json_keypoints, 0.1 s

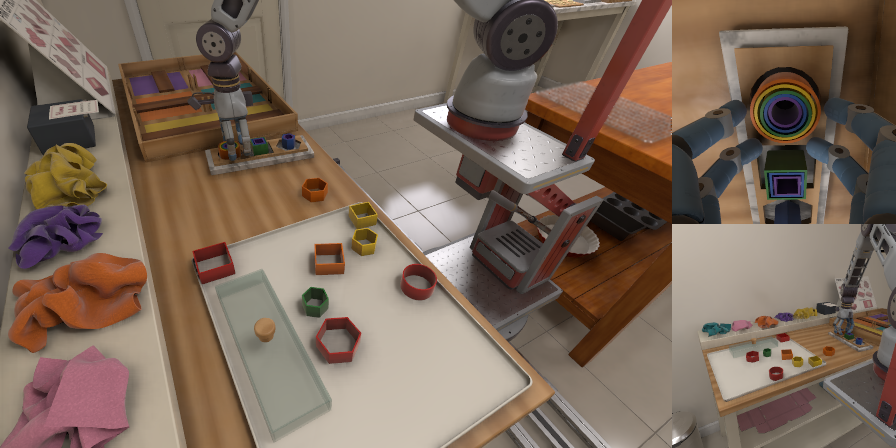R 735 -305 884, 0 0 -100, -11 -99 0, 63, tips 18 -38 147, 18 41 147, -18 27 145, -18 -28 146. Base. Camera 914 527 1359, -37 -65 -67, -88 47 4
{"arm": {"points": [735.1, -305.6, 1003.9, 739.7, -263.9, 884.1, 730.4, -346.2, 883.8], "thumb": [18.4, -38.0, 147.0], "index": [18.4, 40.9, 146.8], "middle": [-18.4, 27.4, 145.2], "ring": [-18.4, -27.7, 145.6]}, "base": [0.0, 0.0, 0.000]}

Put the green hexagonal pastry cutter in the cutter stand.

{"arm": {"points": [734.2, -304.6, 1019.9, 739.0, -261.4, 900.1, 729.2, -346.6, 899.8], "thumb": [18.4, -39.4, 147.0], "index": [18.4, 41.9, 146.8], "middle": [-18.4, 37.7, 146.8], "ring": [-18.4, -38.3, 146.4]}, "base": [0.0, -0.1, 0.000]}
